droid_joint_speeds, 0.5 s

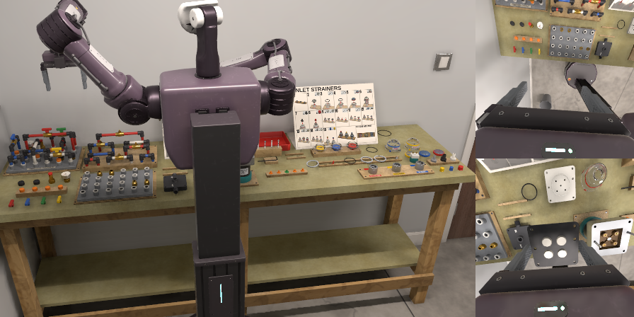R joints 102 16 -111 101 -70 7 -2, 434 -21 187, 0 0 -100, -6 -100 0, 95. L joints 17 146 -11 107 -83 54 96, 314 468 496, 0 0 -100, 0 -100 0, 110. Torso joints 861. Base. Camera -1293 133 1064, 86 -14 -49, -16 -99 0

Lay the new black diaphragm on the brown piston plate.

[0.18, 0.69, -0.14, 0.67, 0.00, -0.13, -0.15, 0.23, -0.01, 0.01, 0.00, -0.02, 0.00, 0.01, -0.02, 0.00, -0.004, 0.000, 0.000, 0.000]
